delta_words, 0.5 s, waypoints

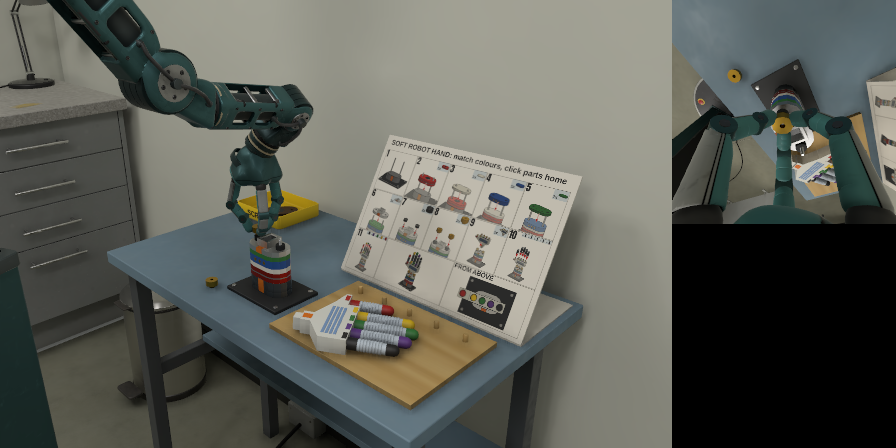R -151 458 1116, 0 100 0, 98 0 -21, 17, tips 0 -19 151, 14 8 151, -14 8 151. Base. Camera 590, 0 38 93, 100 1 0

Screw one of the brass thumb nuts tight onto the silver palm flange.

R left 2 down 2 near 2 cw 66 close 15t500520489i480486486m521486486 B500500500
